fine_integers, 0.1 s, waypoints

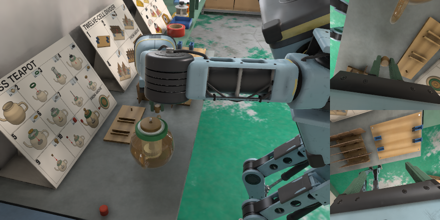R 434 -342 1072, 0 0 -100, 0 -100 0, 110. L 490 58 853, 0 0 -100, 97 26 0, 23. Base. Camera 283 830 1409, 19 -79 -58, -97 -23 0
43404,-34223,107243,-31412,1,-2,11000,49029,5846,85343,-19108,-24928,-9,2318,0,0,0

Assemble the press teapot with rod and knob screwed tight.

43390,-34192,107258,-31416,1,-5,11000,48429,8259,89022,-15332,-27411,-7,0,64,-72,2
